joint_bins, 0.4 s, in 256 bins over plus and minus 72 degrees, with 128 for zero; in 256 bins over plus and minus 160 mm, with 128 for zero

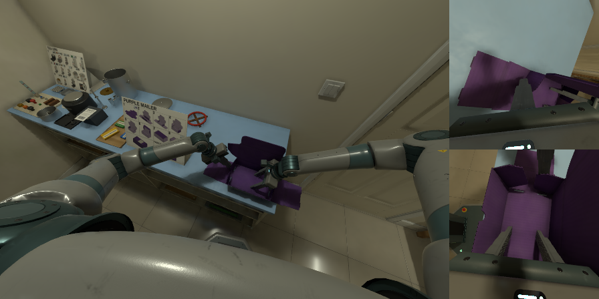R joints 77 32 -126 109 53 -31 16, 483 -75 18, 7 41 -91, 99 -17 0, 66. L joints 36 37 -63 105 57 -60 78, 541 80 40, 17 -49 -86, 34 -78 52, 0. Torso joints 869. Base. Head 12 54. Camera 125 15 765, 57 12 -81, 21 -98 0

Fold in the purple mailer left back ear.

128 128 128 128 128 128 128 131 134 121 121 123 130 127 105 0 128 128 128 128 128 128
